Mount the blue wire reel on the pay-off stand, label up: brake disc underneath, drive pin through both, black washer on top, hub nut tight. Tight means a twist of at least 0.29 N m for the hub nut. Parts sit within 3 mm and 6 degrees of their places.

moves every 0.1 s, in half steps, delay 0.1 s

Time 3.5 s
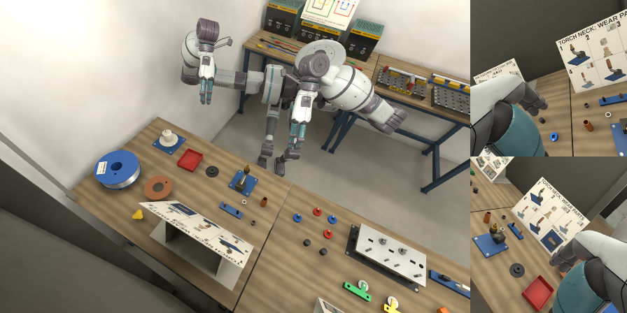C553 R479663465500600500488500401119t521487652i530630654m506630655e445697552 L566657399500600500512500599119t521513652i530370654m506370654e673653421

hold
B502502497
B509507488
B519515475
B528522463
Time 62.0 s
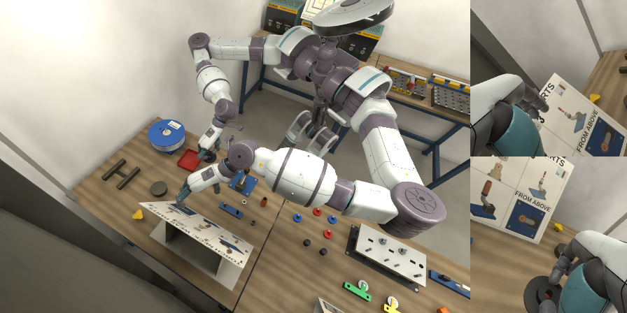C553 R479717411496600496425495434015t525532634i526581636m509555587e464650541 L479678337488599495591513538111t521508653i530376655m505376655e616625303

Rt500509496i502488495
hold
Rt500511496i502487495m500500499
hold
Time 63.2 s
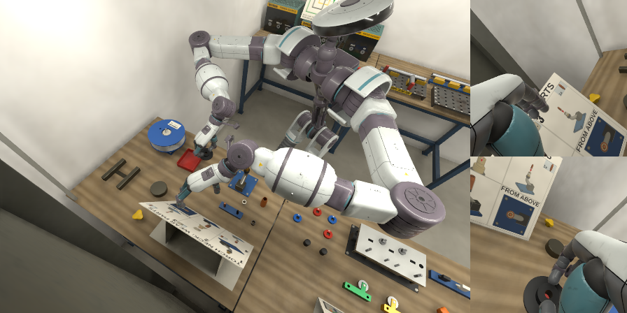C553 R476716414496600497422495438015t525532634i526580636m509555583e464649543 L479678337488599495591513538111t521508653i530376655m505376655e616625303

R433478551500526500500t501517492i503483491m500501498e511482543
R426488559500530500500e514484544
R421498563500534500500t501518492i504482491e517490545
R417498563500534500500e518492543
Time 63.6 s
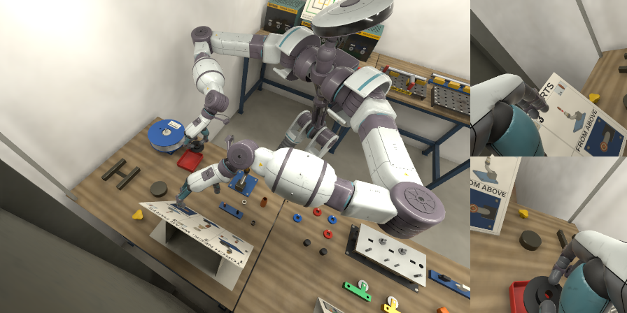C553 R462713424496600497411495454015t525532634i526581636m509556581e466647550 L479678337488599495591513538111t521508653i530376655m505376655e615625303

R417504563501534502500t501519491i503481490m500500499e515494537
R416504561501534502500e512496530
R415498559501534502500t501520491i502480489e510494526
R416496561502534499500e511494524
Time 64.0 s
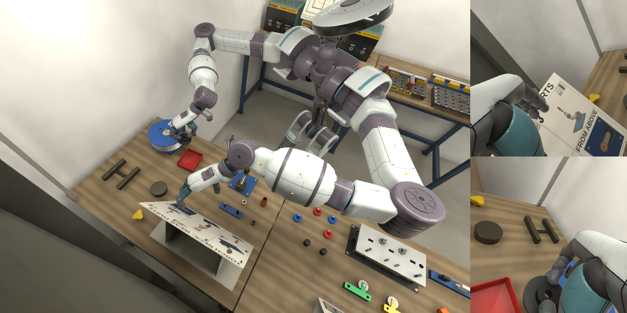C553 R445713437495600498403495476015t525533634i527581636m509556580e470645559 L479678337488599495591513538111t521508653i530376655m505376655e616625303

R419498562500534500500e510494522
R420500561501532502500
R428506558501530502500
R436506547501526502500
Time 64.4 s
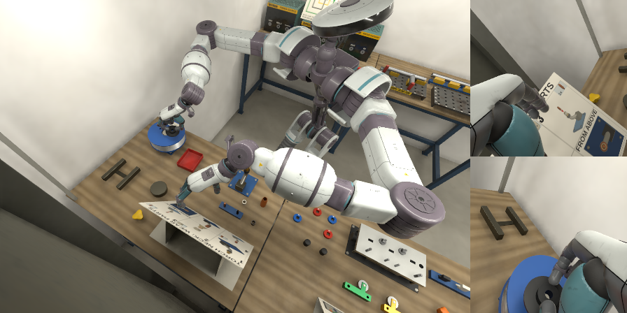C553 R428713449495600500400495499015t524532634i526580636m509556580e472644564 L479678337488599495591513538111t521508653i530376655m505376655e615625303

R451514536501520502500m500500499
R463520526503514501500
R480514514501508502500
hold
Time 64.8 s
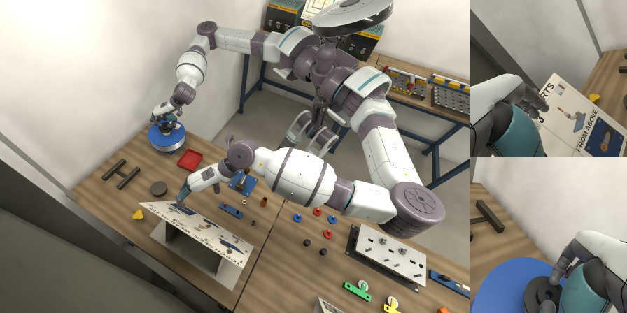C553 R418716456495600501401495512015t524533634i526580636m509556579e472646565 L479678337488599495591513538111t521508653i530376655m505376655e615625303

hold
hold
hold
R501502502496500500500
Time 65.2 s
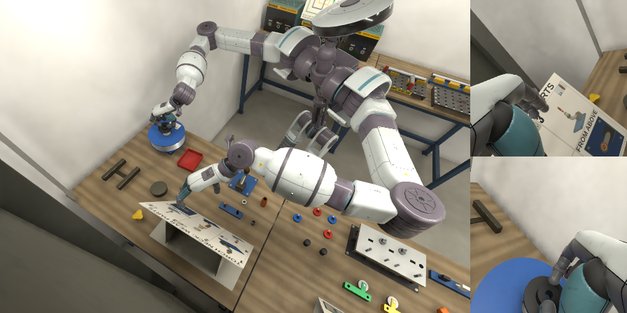C553 R418716456494600500401494513015t524533634i526580636m509556579e472646565 L479678337488599495591513538111t521508653i530376655m505376655e615625303

R502504504488500499500
R503508505484500499500e514496526
R503510505484500499500
R502512504489500501500
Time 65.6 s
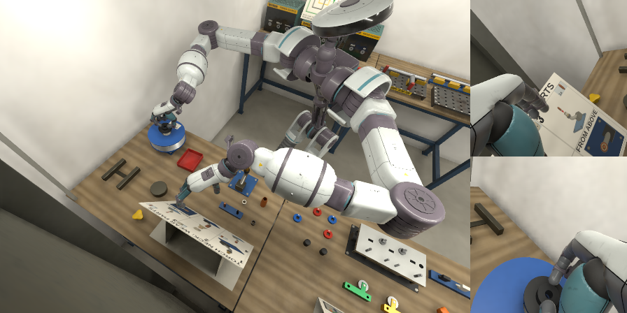C553 R419718457495600492401496513015t524533634i526580636m509556579e475646569 L479678337488599495591513538111t521508653i530376655m505376655e615625303

R501512502
R499512498
R499512498
hold
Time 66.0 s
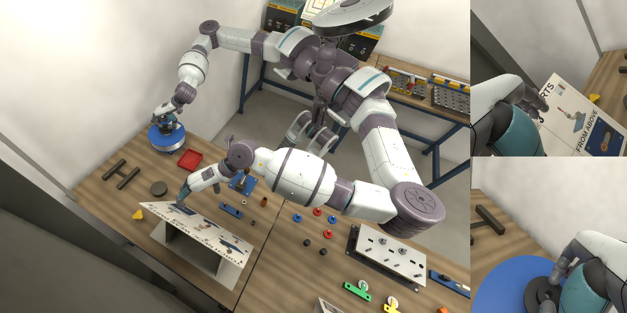C553 R418720457495599490401496514015t524533634i526580636m509556579e475646570 L479678337488599495591513538111t521508653i530376655m505376655e615625303

hold
hold
hold
hold
R500508500
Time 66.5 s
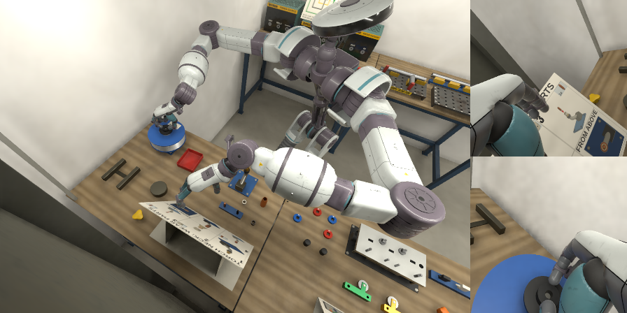C553 R419720457495599490401496514015t524533634i526580636m509556579e475647570 L479678337488599495591513538111t521508653i530376655m505376655e615625303

R502514499
R502518499
R501514497
R502512499t502518491i504481491m500500499
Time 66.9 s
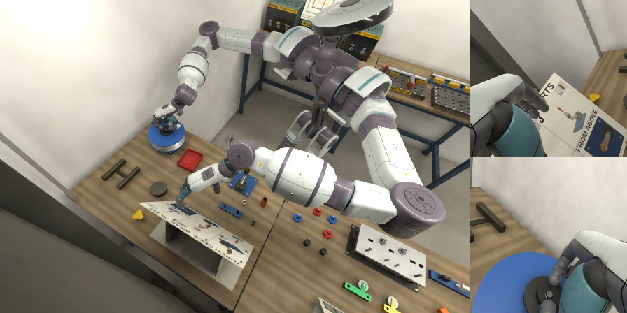C553 R419722457495599490401496514015t524533634i526581636m509556579e475648570 L479678337488599495591513538111t521508653i530376655m505376655e615625303

R502506499t501513495i502487494
Rt501504498i501495498
R502498499t500499500i499500500m500500501
R502496499i500501500m500500501
